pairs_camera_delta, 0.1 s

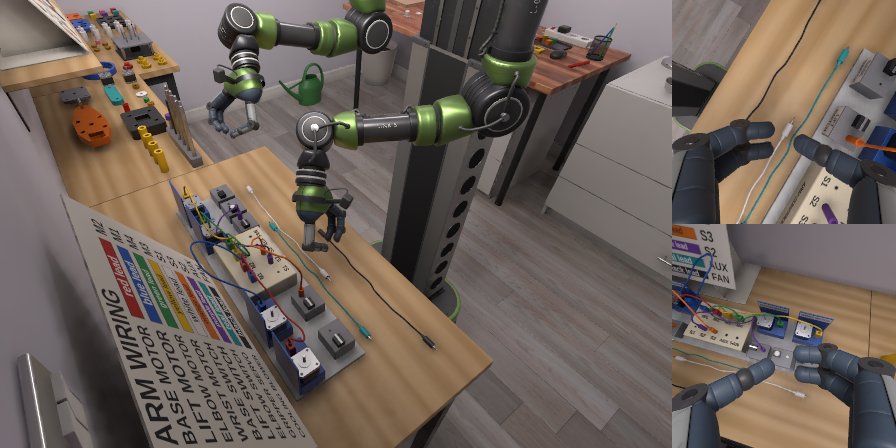R -247 -200 877, -40 89 21, -82 -45 35, 18, tips 0 -18 129, 12 17 131, -12 17 131. L -14 46 828, 27 80 53, -47 59 -65, 18, tips 0 18 129, 12 -17 130, -12 -17 131. Base. Camera 1502, 2 -72 -70

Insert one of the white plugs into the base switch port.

R: position x=+0 y=+0 z=+0 grip=+1 thumb thumb_x=+0 thumb_y=+0 thumb_z=+0 index index_x=+0 index_y=+0 index_z=+0 middle middle_x=+0 middle_y=+0 middle_z=+0 | L: position x=-8 y=+3 z=+6 rotation rx=-0.4 ry=+18.1 rz=+4.3 grip=-1 thumb thumb_x=+0 thumb_y=+0 thumb_z=+0 index index_x=+0 index_y=+0 index_z=+1 middle middle_x=+0 middle_y=+0 middle_z=+0 | base forward=+0 left=+0 turn_left=+0.0
